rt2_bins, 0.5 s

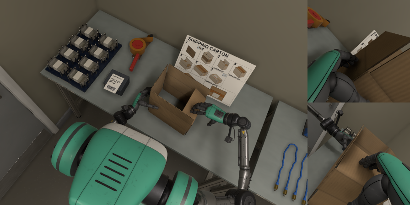R 462 -188 1027, 4 39 -92, 8 92 39, 96, tips 15 -12 123, 21 105 125, 4 105 126, -12 107 121, -27 102 103. L 477 73 974, 52 -86 -1, -86 -52 -1, 96, tips 15 12 123, 21 -106 124, 4 -106 125, -12 -107 122, -28 -104 102. Base. Camera -67 -82 2122, 41 12 -91, 44 -90 8

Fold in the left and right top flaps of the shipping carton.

0 126 138 123 120 129 122 0 128 128 128 128 128 128 128 129 128 128 128 128 128 128 128 128 128 128 128 128 128 0 128 128 128 128 128 128 128 128 128 128 128 128 128 128 128 128 128 128
